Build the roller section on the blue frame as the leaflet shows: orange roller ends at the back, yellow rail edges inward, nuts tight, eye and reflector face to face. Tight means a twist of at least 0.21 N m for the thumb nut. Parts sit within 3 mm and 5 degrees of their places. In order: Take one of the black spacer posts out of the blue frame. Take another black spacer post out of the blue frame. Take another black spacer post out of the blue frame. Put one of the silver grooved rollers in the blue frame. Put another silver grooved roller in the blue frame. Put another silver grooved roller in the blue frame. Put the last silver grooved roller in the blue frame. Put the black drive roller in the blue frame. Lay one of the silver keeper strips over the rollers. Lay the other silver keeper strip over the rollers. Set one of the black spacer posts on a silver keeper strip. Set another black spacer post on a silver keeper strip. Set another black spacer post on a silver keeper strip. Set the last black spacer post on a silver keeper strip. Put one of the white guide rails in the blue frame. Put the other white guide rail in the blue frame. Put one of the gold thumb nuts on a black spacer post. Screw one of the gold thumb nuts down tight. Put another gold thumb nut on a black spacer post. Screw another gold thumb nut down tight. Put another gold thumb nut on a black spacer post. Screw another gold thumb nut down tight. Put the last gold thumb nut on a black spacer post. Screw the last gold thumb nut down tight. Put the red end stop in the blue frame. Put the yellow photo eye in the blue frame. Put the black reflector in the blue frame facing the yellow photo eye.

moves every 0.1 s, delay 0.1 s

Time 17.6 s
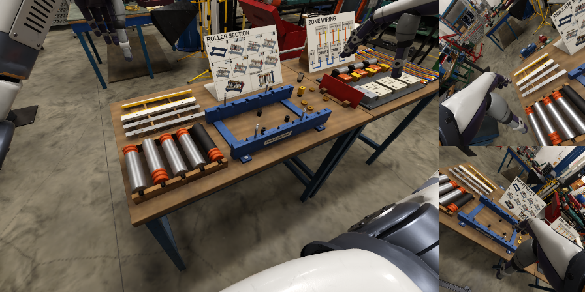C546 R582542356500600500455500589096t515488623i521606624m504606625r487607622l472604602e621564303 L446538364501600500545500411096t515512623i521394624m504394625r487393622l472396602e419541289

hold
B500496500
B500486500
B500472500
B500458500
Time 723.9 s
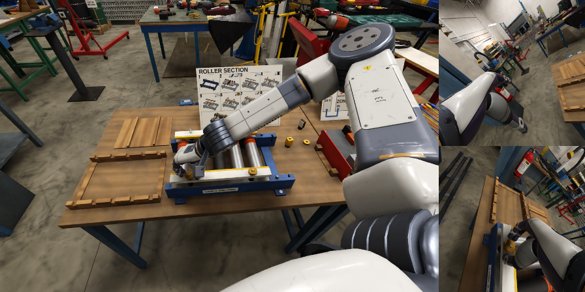C546 R475630342500600500405500532038t515520624i523573625m506574625r490540566l479539560e567537342 L367542273482591538541542419096t515512623i521394624m504394625r487393622l472396602e375553165

R500500501499489500500
R500500501499489500500
R500500500500489500500e484481498
R500500500500489500500e487486498
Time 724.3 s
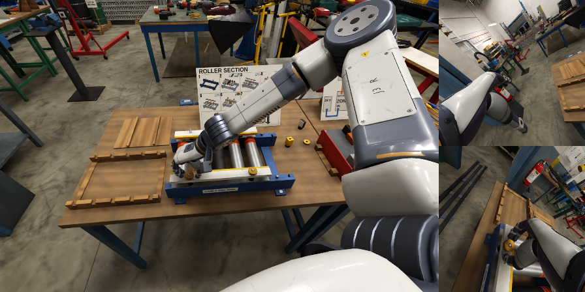C547 R475630342500600500401500517038t515520624i523573625m506574625r490540566l479539560e562529341 L367542273482591538541542419096t515512623i521394624m504394625r487393622l472396602e374553165

R500500500500489500500e491491498
R500501501500489500500
R500500501500488500500e508511502
R499500500500487500500
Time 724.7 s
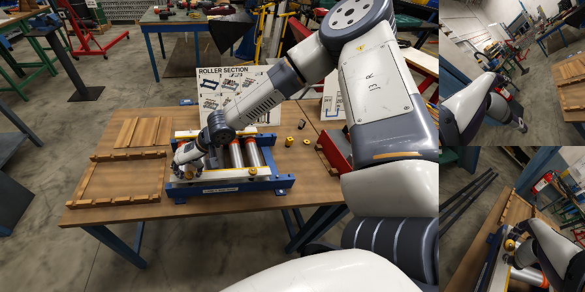C546 R475630342500600500400500504038t515520624i523573625m506574625r490540566l479539560e558525341 L367542273482591538541542419096t515512623i521394624m504394625r487393622l472396602e375553166

R500500499500487500500
R501500500500487500500
R501500500500486500500
R500501500500486500500
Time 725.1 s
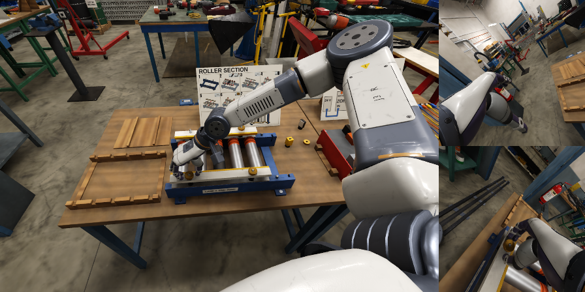C547 R474629342500600500401500484038t515520624i523573625m506574625r490540566l479539560e565536342 L367542273482591538541542419096t515512623i521394624m504394625r487393622l472396602e374553165

R500500500500486500500
R500500500500483500500
R500500500500471500500
R500501500499458500500e483527505
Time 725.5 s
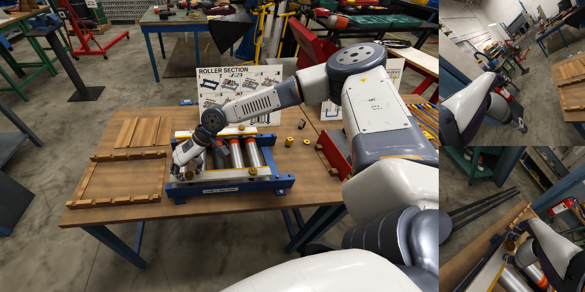C546 R475630342501600501408501462038t515520624i523573625m506574625r490540566l479539560e569545343 L367542273482591538541542419096t515512623i521394624m504394625r487393622l472396602e375553166

R499501500499450500500 Le500499500
R498500500500446500500
R497498500500444500500
R499501499500444499500
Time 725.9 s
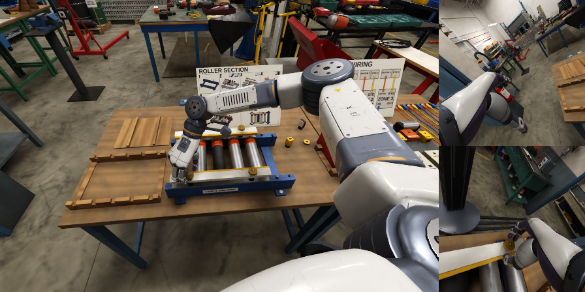C547 R475630342500600500452500412038t515520624i523573625m506574625r490540566l479539560e559553345 L367542273482591538541542419096t515512623i521394624m504394625r487393622l472396602e375553165

R499500499500444499500e448504500
R499500500501445499500 Le500500500
R499500501501450499500
R499500501501457499500e465492495
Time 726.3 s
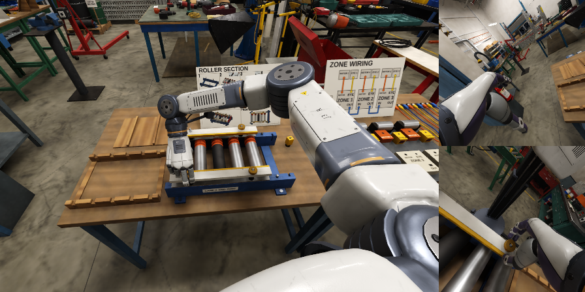C547 R474629342499600500517500401038t515520624i523573625m506574625r490540566l479539560e539555346 L367541273482591538541542419096t515512623i521394624m504394625r487393622l472396602e374552166

R501502500501467499500
R500500501501476500500
R500500501500487500500
hold
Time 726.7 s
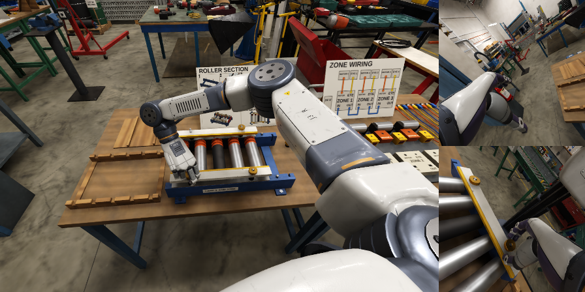C546 R474629342499600500563500422038t515520624i523573625m506574625r490540566l479539560e529553344 L367541273482591538541542419096t515512623i521394624m504394625r487393622l472396602e374552166

hold
hold
Rt500505500i500497500m500496500
Ri500496500
Rm500496500
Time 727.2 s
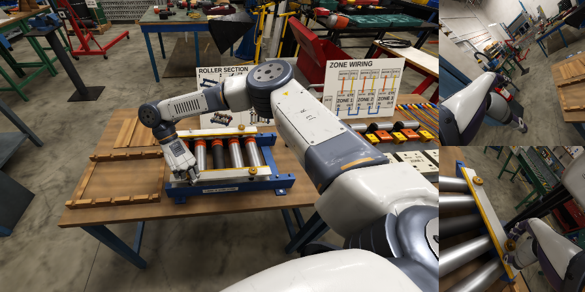C546 R474629342500600500564500423035t515522624i523572625m506572625r490540566l479539560e528553344 L367541273482591538541542419096t515512623i521394624m504394625r487393622l472396602e374552166

Rt500504500i500496500m500496500
Rt500504500i500496500m500496500
Ri500501500m500496500
Rt500504500m500501500
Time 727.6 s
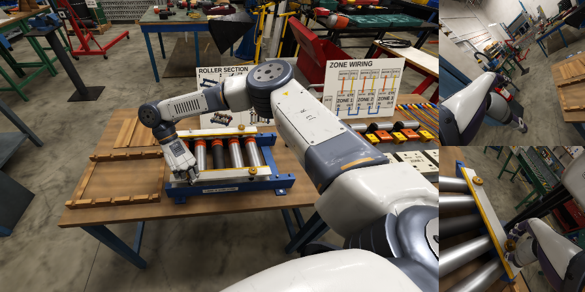C546 R474629342500600500564500423027t515526624i524568625m506568625r490540566l479539560e528553344 L367541273482591538541542419096t515512623i521394624m504394625r487393622l472396602e374552166

Rt500502500i500498500m500499500
Rt501508498i500494499m500496498r500501498l500500498
Rm500494498r500500497l501500497
Rt501509497i499494499m500494498
R501500500501507500500t501510497m500494498r500500497l501501497
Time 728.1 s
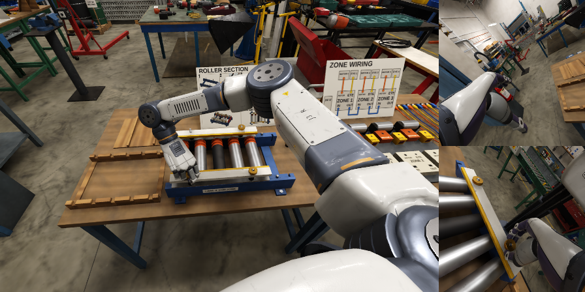C546 R474629342500600500564500423024t515529624i524568625m506568625r490540564l479539558e528553344 L367541273482591538541542419096t515512623i521394624m504394625r487393622l472396602e374552166

R501499501501516500500t501511497i499494499m500493498r500500497e509499502
R501499501500527500500l500500498 Le501498499
R500500500500535500500t502512497i499493498r500500497l500500498e523501504
R501500500500544500500t502514496m500492497l500500498
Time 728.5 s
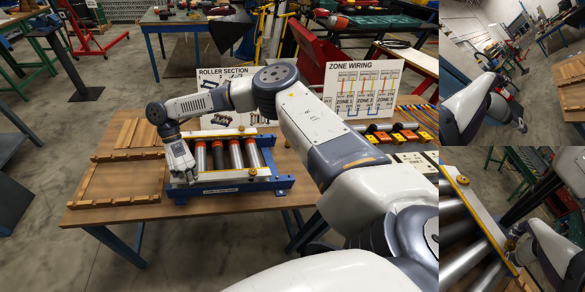C546 R475630342500600501542501409023t514529624i524567625m506567625r490540560l479540555e532554345 L367543273482591538541542419096t515512623i521394624m504394625r487393622l472396602e375552165

R500499501500551501500t503516496i499492498m500491497r500501497l500501498e542498504
R501500501499555501500l500501498 Le500499500
R501500500500556501500l500501498e551494500
R501500500500556501500
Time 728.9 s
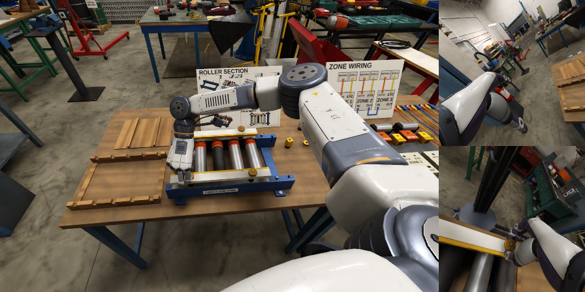C546 R475631342501600500475501403023t515529624i524567625m506567625r490541557l478541552e546555346 L367543273482591538541542419096t515512623i521394624m504394625r487393622l472396602e375552165

R500500500500556501500r500501499l500501499e546486495
R500500501500555501500 Le500500500
R500500501500552501500e527472493
R500500500500540501500r499502499
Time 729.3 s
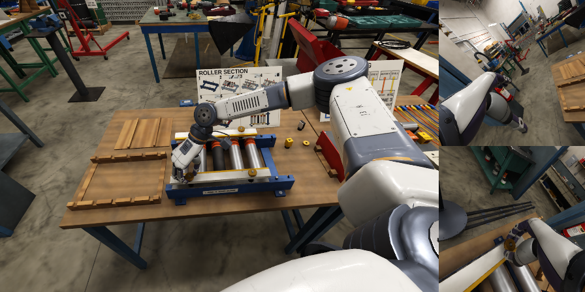C546 R475631342501600500415501447022t516529624i524567625m506566625r490541556l478542551e564550344 L367543273482591538541542419096t515512623i521394624m504394625r487393622l472396602e375552165

R500499501500524501500
R499500501500514501500
R499500501500511500500
R499500500500510500500
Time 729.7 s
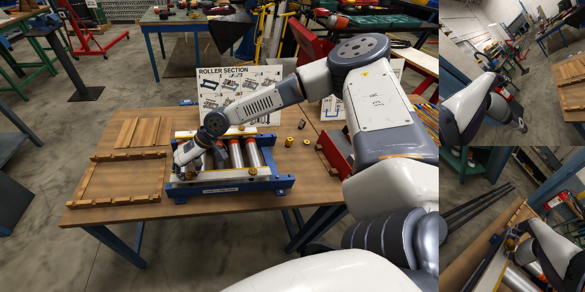C546 R475630342500600500403500476023t516529624i524567625m506566625r490543556l478542551e568541343 L367542273482591538541542419096t515512623i521394624m504394625r487393622l472396602e375553165

R499500500500510500500
R499500501500510500500
R499500501501510500500
R499500501501510500500
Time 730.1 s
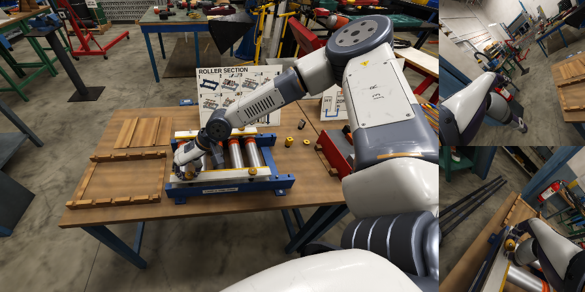C546 R475630342500600500400500491022t516529624i524567625m506566625r490543556l478542551e565534342 L367542273482591538541542419096t515512623i521394624m504394625r487393622l472396602e374553165

R500500500500510499500e483478496
R500500500499511499500e499497499
R499501499499515500500e521524504
R499500500500520500500
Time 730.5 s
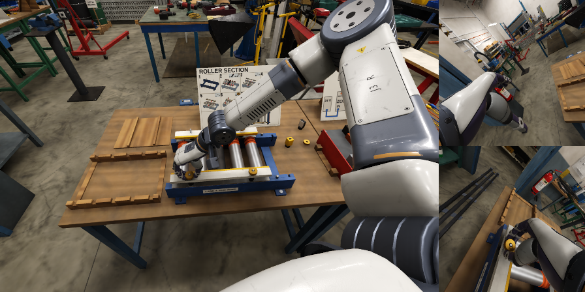C546 R475630342501600500400501506022t515528624i524566625m506566625r490543556l478542551e560526341 L367542273482591538541542419096t515512623i521394624m504394625r487393622l472396602e375553166

R500500501501523500500m500494498
R499500501501524500500
R499500501501526500500
R499500501500537500500e499527503
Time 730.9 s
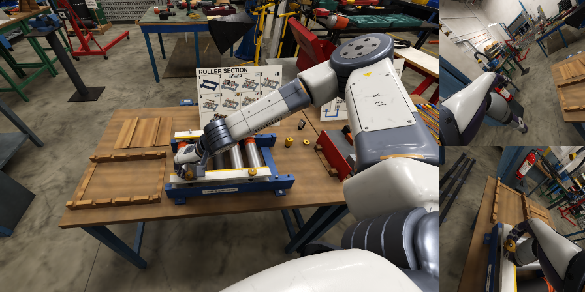C546 R475630342501600500407501536023t515528624i524566625m506566625r490543556l478542551e569541342 L367543273482591538541542419096t515512623i521394624m504394625r487393622l472396602e374553165

R499501501500548500500
R499501501500554501500e469521508
R499500501501556500500
R498500502501556500500e450515507
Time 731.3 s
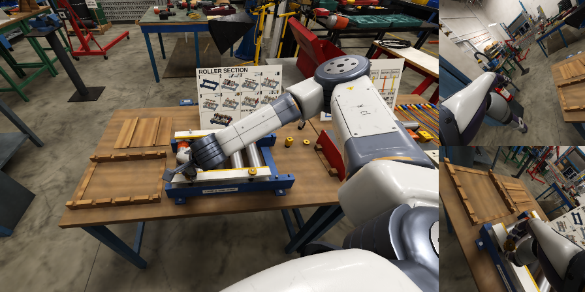C546 R475631342499600499446500584023t515528624i524566625m507566625r490543556l478542551e565551344 L367543273482591538541542419096t515512623i521394624m504394625r487393622l472396602e374553165

R498501502500556499500
R499500502500556499500e450517501
R499500502500555499500t505518495i498495498 Le500498499
R499501501500549499500e460509496
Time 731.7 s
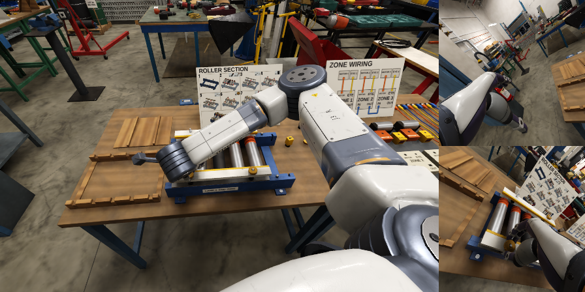C546 R474628342499600500520500598023t514527625i524565625m506565625r490543556l478542551e546556346 L367541273482591538541542419096t515512623i521394624m504394625r487393622l472396602e374552166

R499501501500541499500e466496496
R500501501500531499500e473489497
R499500501500522499500e481487498 Le499502501
R499500502499512499500
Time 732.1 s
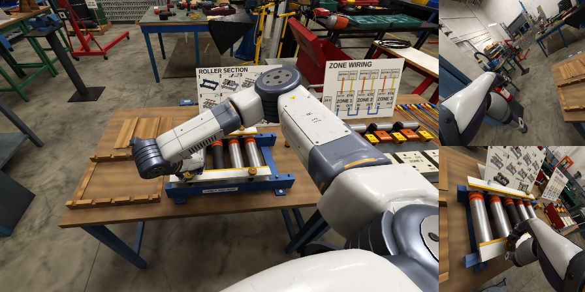C546 R474629342499600501565500576023t515528624i523566625m506565625r490543556l478542551e533557345 L367542273482591538541542419096t515512623i521394624m504394625r487393622l472396602e374552166

hold
hold
hold
Rt505517495
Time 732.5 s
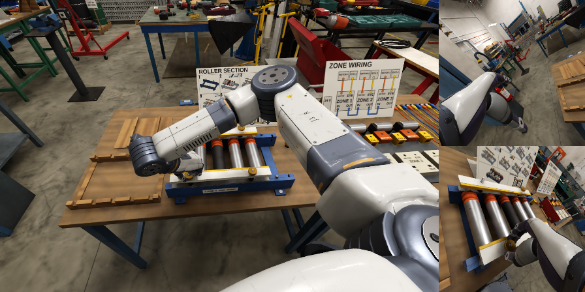C546 R474630342499600500571500571023t514528624i523566625m506566625r490543556l478542551e531556345 L367542273482591538541542419096t515512623i521394624m504394625r487393622l472396602e374553166

Rt502508498i500497499m500497499
Rt500499500i500501500m500501500
Rt500498500i500502500m500502500
Rt500496500i500505500m500505500
Rt501493500i500507500m500507500r500498502l500499502
Rt502493500i500504501m500505500r500499504
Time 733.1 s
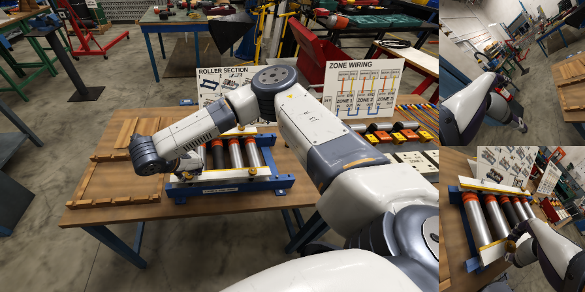C546 R474630342499600500571500571028t514525625i523568625m506568625r490543556l478542551e531556344 L367542273482591538541542419096t515512623i521394624m504394625r487393622l472396602e375553165

Rt501496500r500498507l501498506
Rt500499500i500500501l501499503
R500500499500495500500t500501500r500500504
R500500499500487500500r500500502l501499503
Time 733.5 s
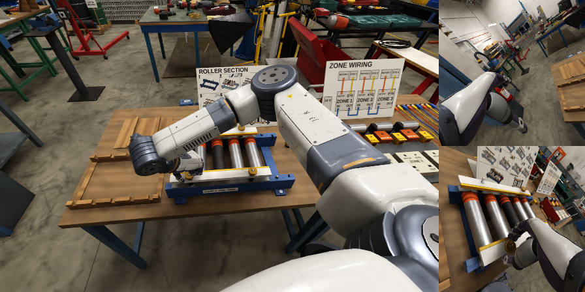C546 R474630342500600500571500571039t515519625i523573626m506573625r490541562l478540556e531556344 L367542273482591538541542419096t515512623i521394624m504394625r487393622l472396602e375553165

R501500500500477500500r500500502
R501500500500468500500r500500502e516486503
R501501500500458500500r500500502l500500502 Le500500500
R501500500500451500500l500500501e532481503
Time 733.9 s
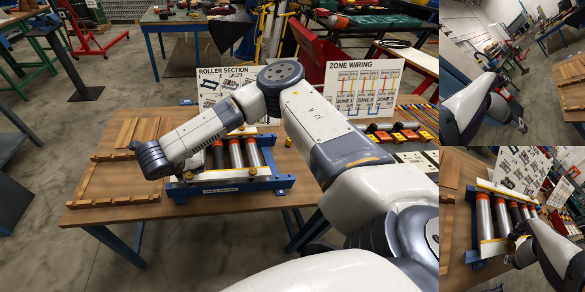C547 R475630342500600500548500588038t515520625i523573626m506573625r490541565l479539559e535553345 L367543273482591538541542419096t515512623i521394624m504394625r487393622l472396602e375553165

R501501500500446500500r500499501 Le499503502
R500499501500445500500e546482499
R501500500500444500500e549484497 Le499503502
R500498500500445501500
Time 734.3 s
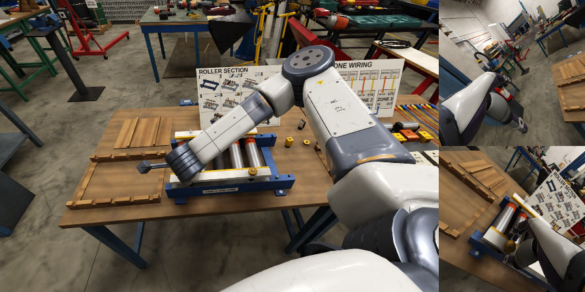C546 R474630342501600500479500598038t515520625i523573626m506573625r490540566l479539560e549546346 L367542273482591538541542419096t515512623i521394624m504394625r487393622l472396602e374553166

R501499499499444501500i501499499e548493493
R501501500499444500500
R500500501500455501500
R499500502500471502500
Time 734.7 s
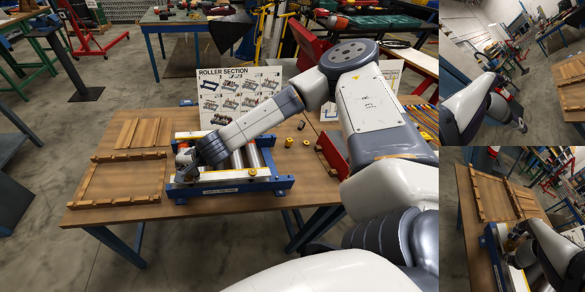C546 R475631342501600500423501564038t515520625i524573625m506573625r490540566l479539560e566542343 L367543273482591538541542419096t515512623i521394624m504394625r487393622l472396602e375553165

R499500501499484501500
R499499501499489500500
R500499500500490500500
R500500500500489500500
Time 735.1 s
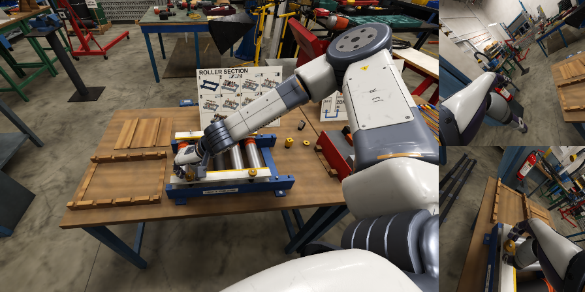C547 R475632342500600500404500529038t515520625i524573625m506573625r490540566l479539560e566536342 L367544273482591538541542419096t515512623i521394624m504394625r487393622l472396602e375553165

R501500500500489500500
R500500501500489500500
R500500501500490500500e484483496
R500500501500489500500e491491497
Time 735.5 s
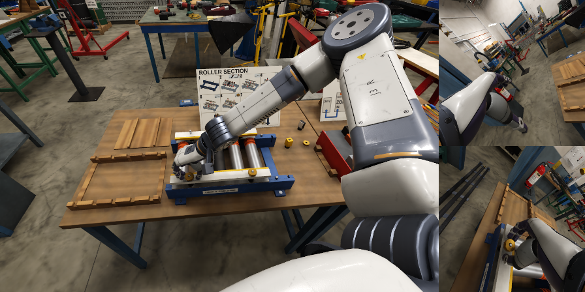C547 R475632342500600500401500514038t515520625i524573625m506573625r490540566l479539560e560529341 L367544273482591538541542419096t515512623i521394624m504394625r487393622l472396602e375553165

R500500500500489500500
R499499500500488500500e510514503
R499500500500487500500
R500500500499487500500
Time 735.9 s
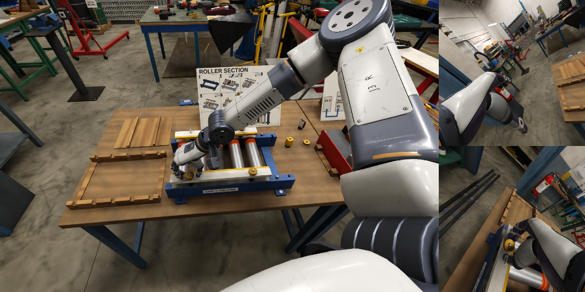C546 R475630342500600501400500499038t515520625i524573625m506573625r490540566l479539560e560528341 L367542273482591538541542419096t515512623i521394624m504394625r487393622l472396602e375553166

R501500500500487500500
R501500500500487500500
R500500500500487500500
R500500500500487500500
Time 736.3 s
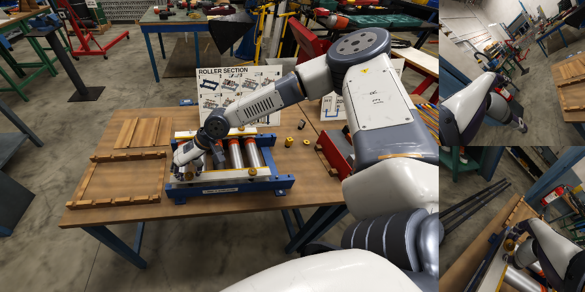C547 R474630342500600500402500481038t515520625i524573625m506573625r490540566l479539560e567540343 L367542273482591538541542419096t515512623i521394624m504394625r487393622l472396602e374553165

R500500500500483500500
R500501500500471500500
R500501500500458500500e483526505
R499500500500449500500 Le500500500
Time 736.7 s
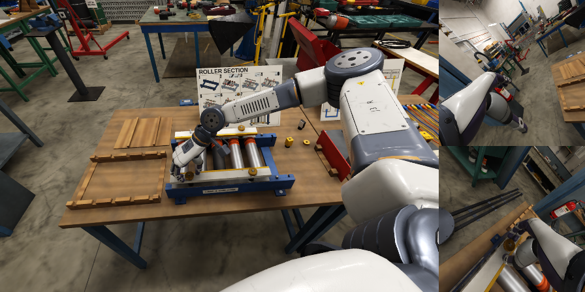C546 R475630342501600501410501456038t515520625i524573625m506573625r490540566l479539560e568549343 L367543273482591538541542419096t515512623i521394624m504394625r487393622l472396602e374553165

R498500500500446500500
R498499500500445500500
R499501499500444499500e449508503
R500500500500444499500 Le500500500
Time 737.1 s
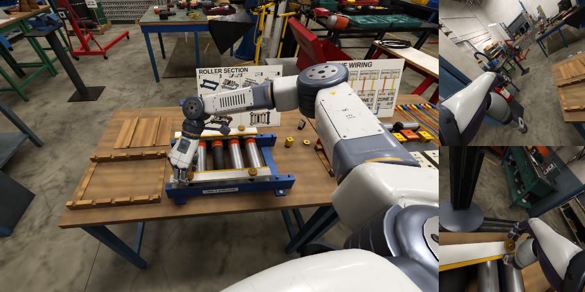C547 R475630342499600500461500408038t515520625i524573625m506573625r490540566l479539560e554556346 L367543273482591538541542419096t515512623i521394624m504394625r487393622l472396602e375553165

R500500500500445499500
R499499501501450499500e456494496
R499501500501457499500 Le501500499
R499499501501467499500
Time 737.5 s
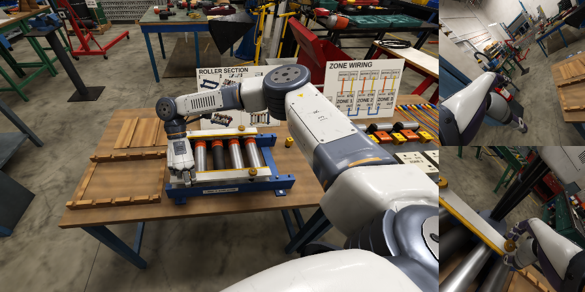C546 R475630342499600499532500405038t515520625i524573625m506573625r490540566l479539560e536555345 L367542273482591538541542419096t515512623i521394624m504394625r487393622l472396602e375553165

R499499500501476499500
R501502500501487500500
hold
R500500501500499500500
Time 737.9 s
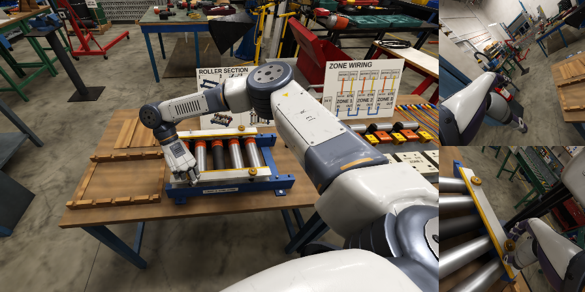C546 R474630342500600500564500423038t515520625i524573625m506573625r490540566l479539560e528554344 L367543273482591538541542419096t515512623i521394624m504394625r487393622l472396602e375553165

hold
R500500500
Rt500506500i500496500m500495500
hold
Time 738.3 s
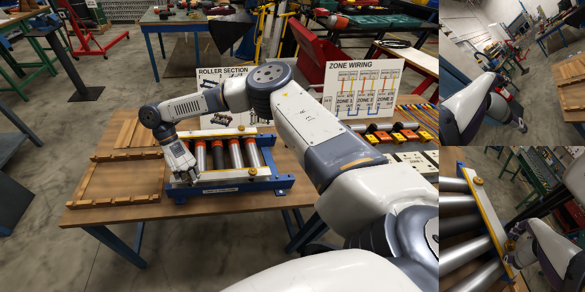C546 R474630342500600500564500424038t515520625i524573625m506573625r490540566l479539560e528554344 L367542273482591538541542419096t515512623i521394624m504394625r487393622l472396602e375553165

Ri500496500
Rt500505500i500496500m500495500
Rt500504500i500496500
Rt500505500i500496500m500501500
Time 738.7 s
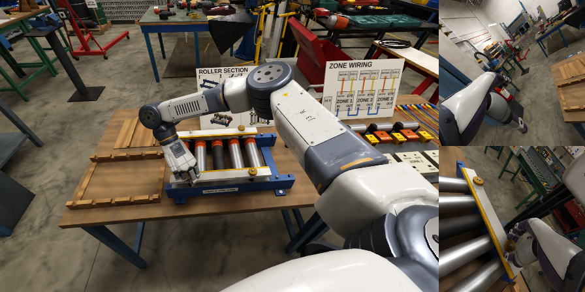C546 R474630342500600500564500423027t515526625i524569625m506568625r490540566l479539560e528554344 L367542273482591538541542419096t515512623i521394624m504394625r487393622l472396602e375553165

Rt500503499i499499500m500498499
Rt501509497i499497499m500495498r500501498l500500498
Rt501512497i499495499m500493498r500500497
Rt501511497l501500497
R500500500500504500500t501511497i499494498m500493498r500500497l501501497
R500500500500511500500r500500497
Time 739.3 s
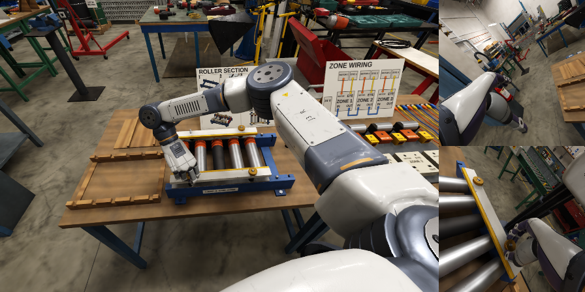C546 R474630342500600500564500423023t515529624i524567625m506567625r490540564l479539558e528554344 L367542273482591538541542419096t515512623i521394624m504394625r487393622l472396602e375553165

R500500500500521500500r500500497l500500498e512500503
R500500500500531500500i499495499r500500497l500500498
R500500500500540500500
R500500500500548500500r500501497l500501498e538501505
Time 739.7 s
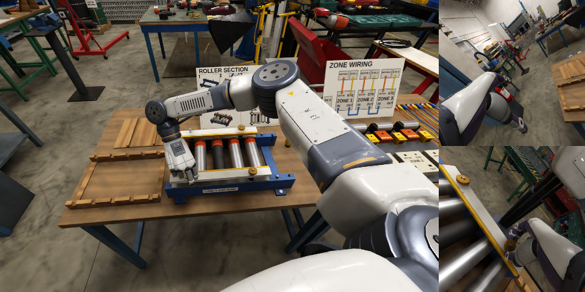C546 R475629342500600500542500409023t515528624i524567625m506567625r490540561l479539555e533554345 L367542273482591538541542419096t515512623i521394624m504394625r487393622l472396602e374553166

R500501500500553501500 Le501497498
R501500500500555501500
R501500501500555501500t501513497i499494499r500501498l500501498
R500501501500555500500t501514496i499493498m499493497e547492496
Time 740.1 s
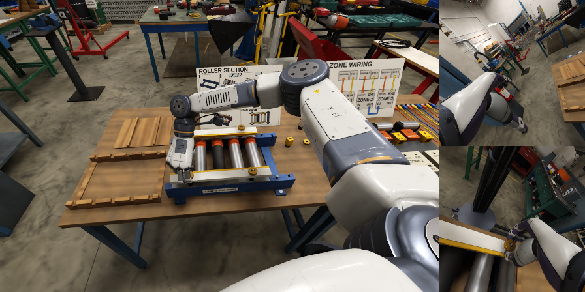C546 R475630342500600501474501403023t515528624i524567625m507567625r490541558l479540553e549554346 L367542273482591538541542419096t515512623i521394624m504394625r487393622l472396602e374553165

R499501501500555500500t501515496m499492497 Le500500500
R499501501500552501500t501516495i499492498r500501499l500501500e532477493
R499501501500547501500 Le499503502
R499500501500533501500r500502499
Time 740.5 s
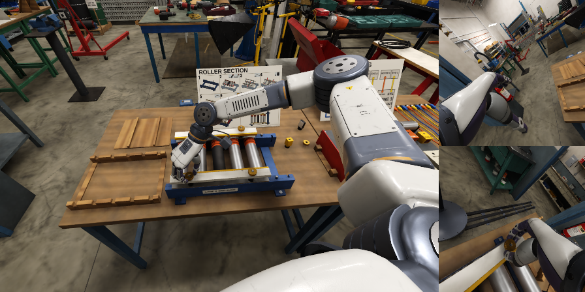C546 R474630342501600500416501446023t515529624i524567625m506566625r490542556l478541551e565549344 L367542273482591538541542419096t515512623i521394624m504394625r487393622l472396602e374553166

R499500501500519501500
R499501501500511500500
R499501501501510500500
R499500501501510500500
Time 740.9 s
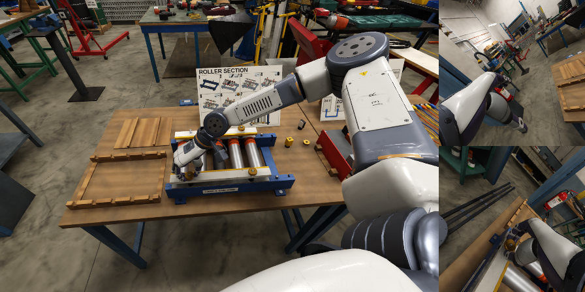C546 R475631342500600500403500476022t515529624i524567625m506566625r490543556l478542551e567540343 L367542273482591538541542419096t515512623i521394624m504394625r487393622l472396602e375553166

R498500501500510500500
R498501501500510499500
R499501501500510500500e481475497
R499500501500510500500e482478496
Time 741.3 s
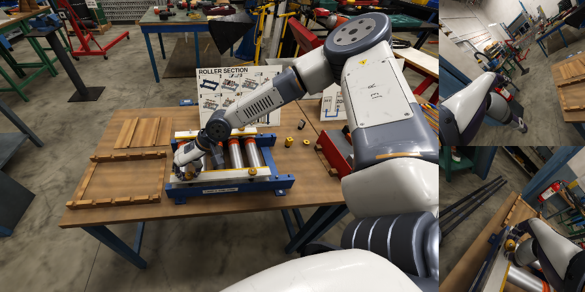C546 R475631342500600500401500490023t515528624i524566625m506566625r490543556l478542551e562532342 L367542273482591538541542419096t515512623i521394624m504394625r487393622l472396602e374553165

R499500501500510499500e491489497
R499501499500512499500e508509501
R499501500500517500500
R499500501501523500500
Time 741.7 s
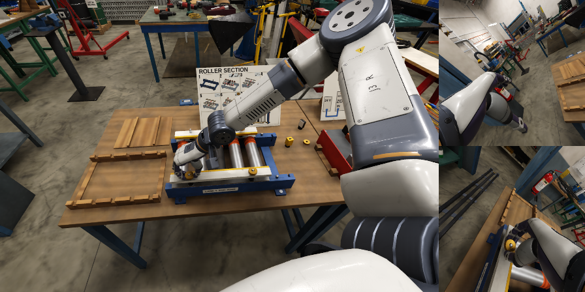C546 R475630341501600499400501505023t514528624i524566625m506566625r490543556l478542551e560527341 L367542273482591538541542419096t515512623i521394624m504394625r487393622l472396602e375553166

R500500502501525500500
R499500502501526500500
R499501501500534500500e502528503
R499501501500546500500 Le500499500
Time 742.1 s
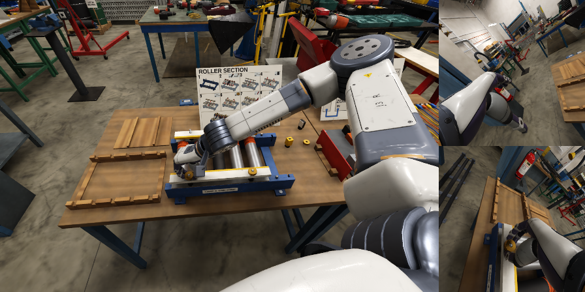C546 R474630342500600500407500536022t514528624i524566625m506566625r490543556l478542551e570543342 L367542273482591538541542419096t515512623i521394624m504394625r487393622l472396602e374553165

R499500501501553500500e472523508
R499500501501556500500 Le499504502
R499500501501557499500e450515507
R499501501500557499500e448516505 Le499504502
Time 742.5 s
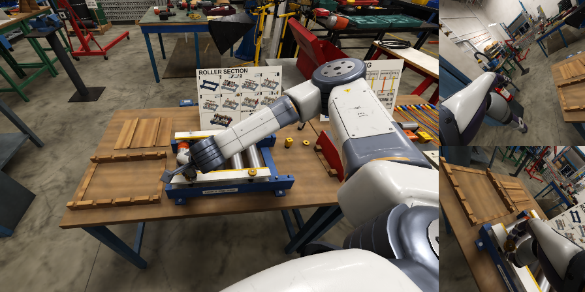C546 R474631342500600499441500581022t514528624i524566625m506565625r490543556l478542551e562553345 L367543273482591538541542419096t515512623i521394624m504394625r487393622l472396602e375553165

R499501501500556499500
R499501501500556499500e452517499
R499501501500550499500t505518495m501494498e459510497
R500501501500543499500e464499496
